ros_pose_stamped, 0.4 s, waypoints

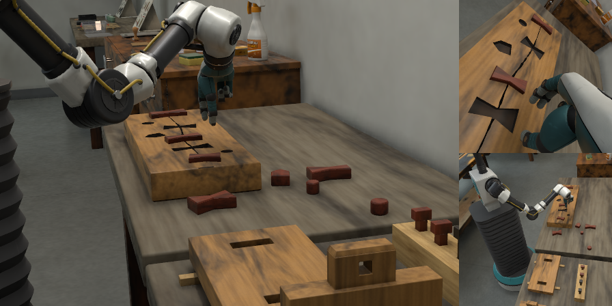R 566 -257 125, 0 0 -100, 74 67 0, 43, tips 15 18 124, 23 75 126, 6 76 125, -10 40 65, -21 39 58. Base. Camera -753 -1164 443, 81 53 -24, 54 -84 -5
pose: {position: {x: 0.5655, y: -0.2573, z: 0.1251}, orientation: {x: -0.407, y: -0.914, z: 0.002, w: 0.002}}
gripper: {position: 0.0427}
thumb: {thumb_x: 0.0146, thumb_y: 0.0178, thumb_z: 0.1243}
index: {index_x: 0.0233, index_y: 0.0754, index_z: 0.1256}
middle: {middle_x: 0.0060, middle_y: 0.0756, middle_z: 0.1255}
ring: {ring_x: -0.0099, ring_y: 0.0401, ring_z: 0.0651}
little: {little_x: -0.0213, little_y: 0.0391, little_z: 0.0584}
base: {forward: 0.0000, left: 0.0000, turn_left: 0.000}

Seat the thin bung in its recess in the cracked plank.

pose: {position: {x: 0.5339, y: -0.4192, z: 0.1214}, orientation: {x: -0.549, y: -0.836, z: -0.001, w: 0.005}}
gripper: {position: 0.0429}
thumb: {thumb_x: 0.0147, thumb_y: 0.0179, thumb_z: 0.1243}
middle: {middle_x: 0.0059, middle_y: 0.0765, middle_z: 0.1256}
ring: {ring_x: -0.0100, ring_y: 0.0405, ring_z: 0.0658}
little: {little_x: -0.0207, little_y: 0.0388, little_z: 0.0595}
base: {forward: -0.0001, left: 0.0000, turn_left: 0.000}
